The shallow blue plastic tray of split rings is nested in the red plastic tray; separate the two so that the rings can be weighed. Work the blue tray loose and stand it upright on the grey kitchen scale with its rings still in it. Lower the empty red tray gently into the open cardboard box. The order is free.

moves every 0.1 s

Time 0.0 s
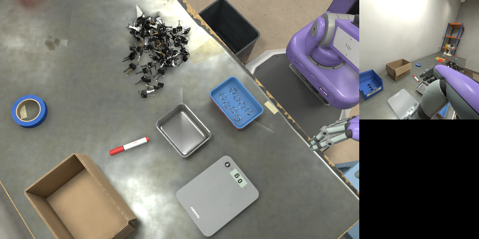C572 R584695292463584461415486551093t515490622i521603619m504605623r487605619l472601598e629675319

R499499501
hold
Ri501500500r500493502l500498501
Ri502500500m501500500r500464501l501481507
Rm502500500r501442485l504457503
Ri502500500m502500500r503438464l509439482
Rr504460461l509450468
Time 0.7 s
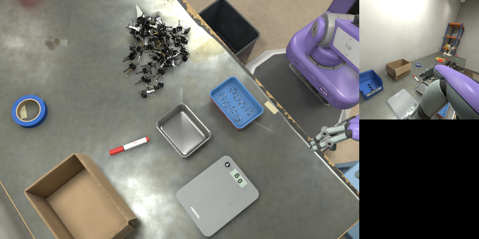C572 R584694292463584461415486551093t515490622i523603619m506605623r488549608l475560603e629675319

Rr503482471l507473470
Rr501495487l503492483
R500500501
Rr500499498
Rr500500498l501500498
hold
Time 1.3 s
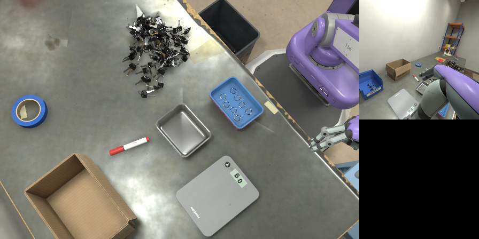C572 R584695292463584461415486551093t515490622i524603619m506605623r491531579l481533571e629675319

Rl501500499e501499500
hold
Re501499500
hold
Re500499500
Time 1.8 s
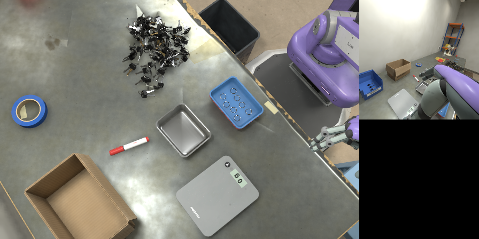C572 R584695292463584461415486551093t515490622i524603619m506605623r491532578l482532571e629675319

Re501499500
Re500498501
R499500502e500499501
Re501499501
Re500498501
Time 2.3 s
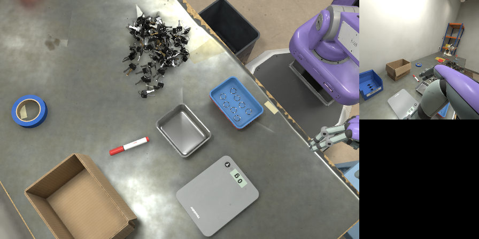C572 R584695292463584461415486551093t515490622i524603619m506605623r491532578l482532571e629675320

R500500501e500498500
Re500498501
Re500498501
Re500498500
Re500497501
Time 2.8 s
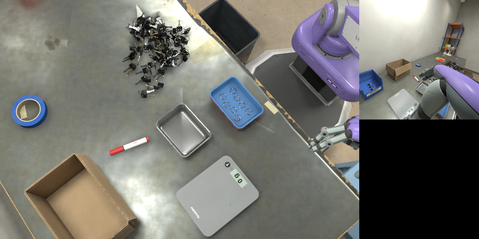C572 R584695292463584461415486551093t515490622i524603619m506605623r491532578l482532571e629674320

Re500497501
Re500498501
Re500498501
Re501498500
Re500497501
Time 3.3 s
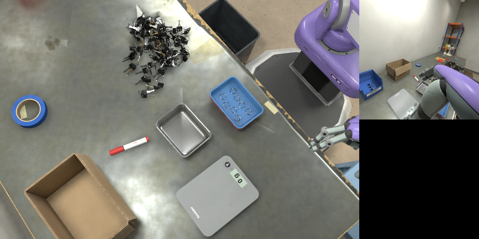C572 R584695292463584461415486551093t515490622i524603619m506605623r491532578l482532571e629673321

Re500497501
Re500498501
Re500498501
Re500498500
Re500497500
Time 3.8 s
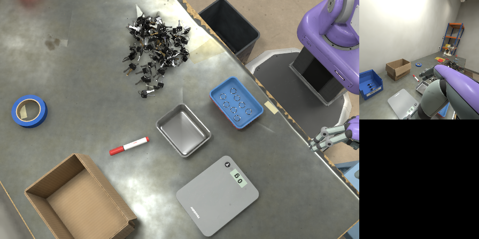C572 R584695292463584461415486551093t515490622i524603619m506605623r491532578l482532571e629672322

Re500496501
Re501497501
Re500497501
Re500496501
Re500496501
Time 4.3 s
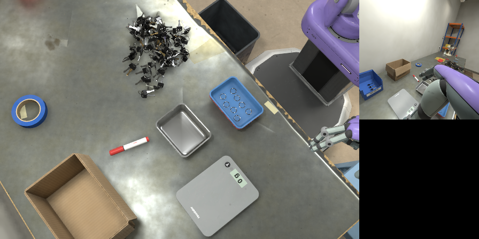C572 R584695292463584461415486551093t515490622i524603619m506605623r491532578l482532571e630671323

Re500496501
Re500496501
Re501495502
Re500496501
Re500496501
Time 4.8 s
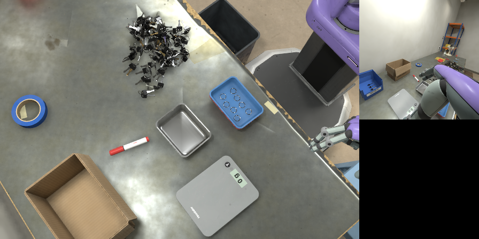C572 R584695292463584461415486551093t515490622i524603619m506605623r491532578l482532571e630669324

Re500496501
Re500496501
Re500496501
Re500496501
Re500496501
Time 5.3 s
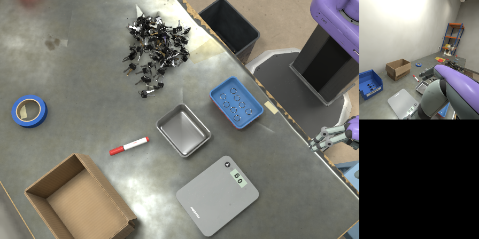C572 R584695292463584461415486551093t515490622i524603619m506605623r491532578l482532571e630667324

R500498501e501496500
hold
Re501497500
hold
R499498501e500497500
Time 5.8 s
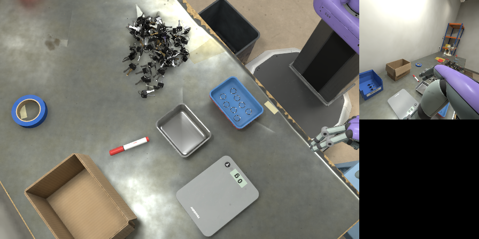C572 R584695292463584461415486551093t515490622i524603619m506605623r491532578l482532571e630666325

Re500498500
hold
hold
Re500499500
hold
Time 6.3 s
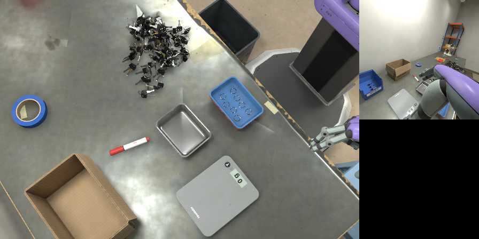C572 R584695292463584461415486551093t515490622i524603619m506605623r491532578l482532571e630665325

hold
hold
hold
R497504504501501500500t500504500i500497501m500497500
R493512506502502499500t500507500i500494502m500493500
R487523510505504498500t500510500i500491503m500490500
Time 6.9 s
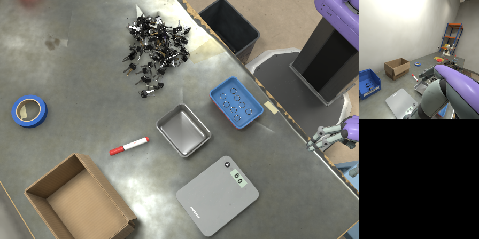C572 R582698294463585463416486552090t515495622i524599620m506601623r491532578l482532571e629667325

R481532514507506498500t500511500i500492502m500489500
R478540518509508497500t500511500i500491502m500489500
R477544522509509497500t500511500i500491501m500489500
R477545525510509497500t500510500i500490501m500489500
R478545527510509497500t500508500i500489500m500488500
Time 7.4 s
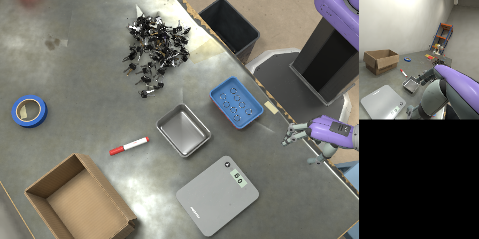C572 R571720304463591483423481561059t515511622i524585623m506584623r491532578l482532571e619682324

R479544529510510496500t500506500i500489500m500488500
R481543530510510496500t500505500i500490500m500495500
R483542532510509496500t500505500i500495500m500495500
R484542534510509496500t500506500i500497500
R485541537510510496500t500500499i499497499m500496499r500500499
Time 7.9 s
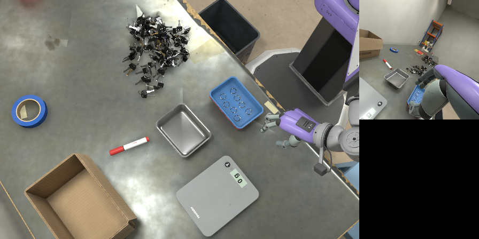C572 R562743321468595504433474569040t515519622i524574623m506573623r491532578l482532571e608700326

R487540538510510495500t501512497i499490499m500491498r500499496l501499498
R489539539510509495500t500498500i500499500m501500500r500500499l501500500
R491538539509509496500t500501501i500502501m500502501
R494538535508508496500t499498501m500505501r500500501
R496537528507507497500
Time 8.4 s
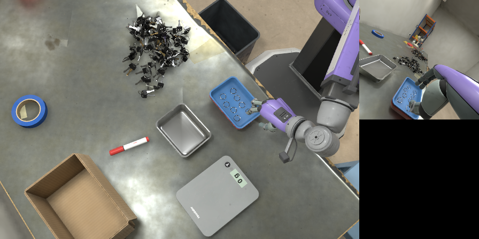C572 R558764341477595523442468574037t515521622i523573623m506573623r491531578l482532570e599717332

R497534518505504498500
R499530509502502499500
R500522504
R500514502
R499506501
